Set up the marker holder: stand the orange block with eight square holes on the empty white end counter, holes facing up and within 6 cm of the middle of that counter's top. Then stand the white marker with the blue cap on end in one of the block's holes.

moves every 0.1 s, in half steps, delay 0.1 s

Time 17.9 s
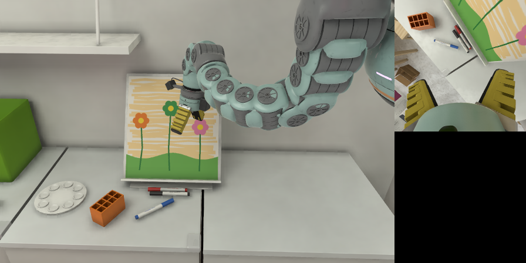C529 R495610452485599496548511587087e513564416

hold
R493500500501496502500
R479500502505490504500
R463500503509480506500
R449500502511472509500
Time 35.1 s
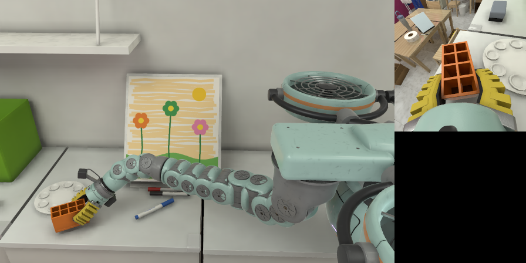C529 R410668423424557470460496592050e489633426

R498444501e502448499
R498438501e501444502
R500448500e501452502
R500454500e502458499
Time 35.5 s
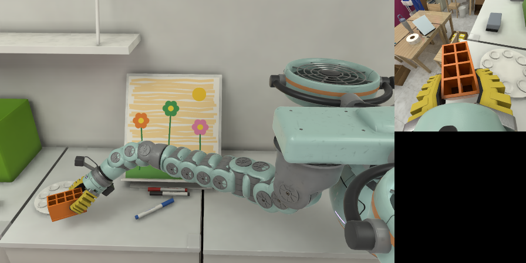C529 R410656424424557470460495592050e489622427

R501460497e502460499
R499458498e502460499
R500460500e500462500
R501456502e500460500
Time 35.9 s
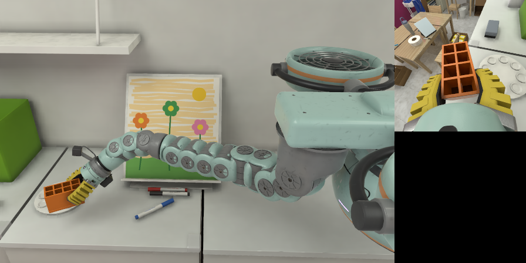C529 R410648423424557470460496592050e489614426

R500454500e500454500
R500452500e500452500
R500450500e500452500
R498452501e500452500
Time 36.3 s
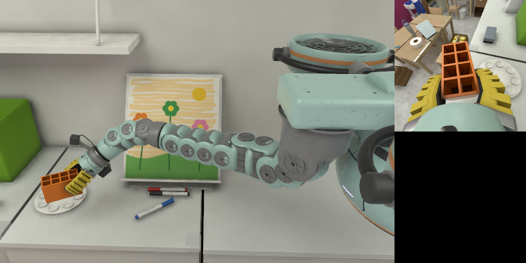C529 R410638423424557469460496592050e489605427

R498456501e500458500
R500460500e500462500
R500458500e502460499
R500460500e500462500
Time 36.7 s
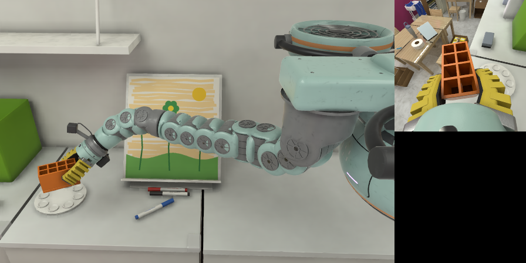C529 R410630423424557470460496592050e489596427

R500456500e500458500
R500454500e502456499
R500452500e500456500
R500456500e500456500
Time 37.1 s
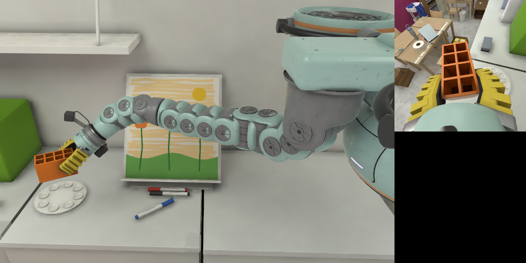C529 R410621423424557470460496592050e489587427

R500458500e500456500
R498462501e499460498
R500472500e500472500
R500484500
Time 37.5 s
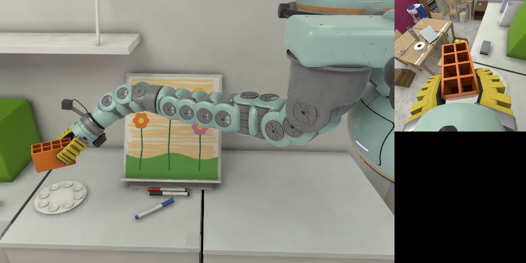C529 R410613423424557469460496592050e489579426

hold
hold
hold
hold
R514506515500502500500
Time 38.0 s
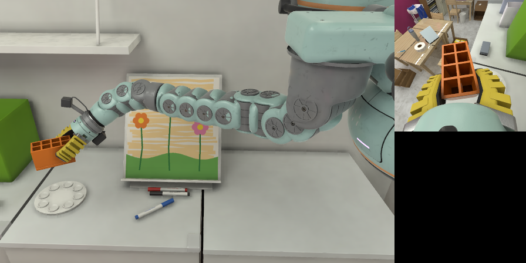C529 R410613424424557470460496592050e489579426

R531516530
R556530552500506500500
R568534560498506501500e558578519
R581540569498508501500
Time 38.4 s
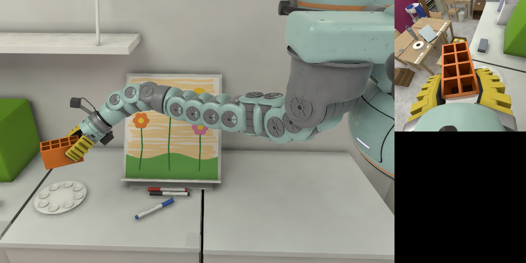C529 R418617431423558472463495593050e498589430

R583542565498508501500
R586542561498508501500
R588538557500508500500
R593534551500510500500
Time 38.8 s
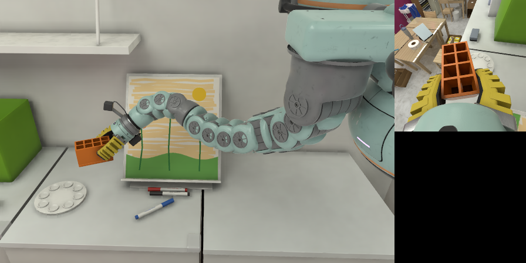C529 R436625444421557476468496595050e511603432

R596534547500512500500
R598532541498512501500
R601528537500514500500
R605528532499514498500
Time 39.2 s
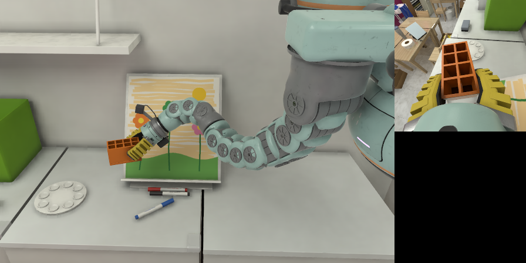C529 R456631453419557484477496597050e525613431

R602526528499514498500
R605526529500514500500
R607526525500516500500
R608524522498516501500
